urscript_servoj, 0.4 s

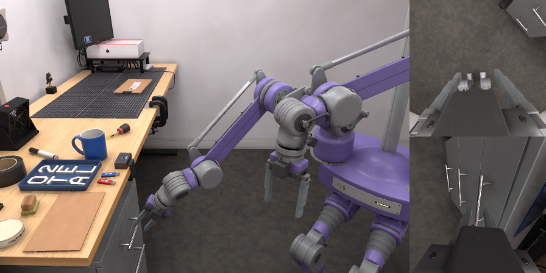R joints 16 55 121 -27 56 -46, 610 -482 66, 28 -52 -81, 58 -58 57, 28. L joints -27 18 96 -5 79 27, 440 -58 304, 0 0 -100, 0 -100 0, 80. Torso joints 130. Camera 1007 260 801, -61 -65 -44, -73 69 -1
servoj([0.2821, 0.9529, 2.1165, -0.4771, 0.9694, -0.8013]) # right
rq_move(167) # right
servoj([-0.4673, 0.3118, 1.6828, -0.0934, 1.3872, 0.4765]) # left
rq_move(0) # left
set_torso([0.130])

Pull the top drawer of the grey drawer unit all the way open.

servoj([0.3118, 1.0925, 2.0968, -0.4581, 0.9555, -0.8334]) # right
